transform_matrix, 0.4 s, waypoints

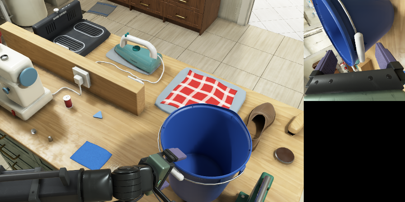R 508 475 265, 21 78 -59, -15 -57 -81, 94. Camera 688 106 995, -37 56 -74, 84 55 0
matrix: 0.965 -0.155 0.210 0.508 -0.261 -0.568 0.781 0.475 -0.002 -0.808 -0.589 0.265; gripper: 0.094

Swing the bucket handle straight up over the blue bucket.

matrix: 0.965 -0.155 0.211 0.509 -0.262 -0.569 0.780 0.486 -0.001 -0.808 -0.589 0.265
